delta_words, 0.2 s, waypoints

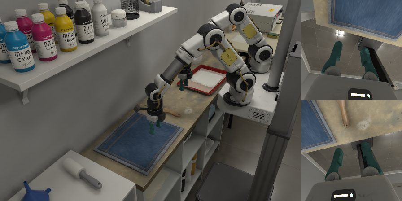R 168 749 1279, 1 100 1, 53 -1 85, 43. L 0 757 917, 1 100 0, 53 -1 85, 43. Camera 961, -2 55 83, 100 3 0

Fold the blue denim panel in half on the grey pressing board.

R left 30 down 70 near 80 cw 1 tipleft 1 L left 20 down 70 near 30 tipleft 1
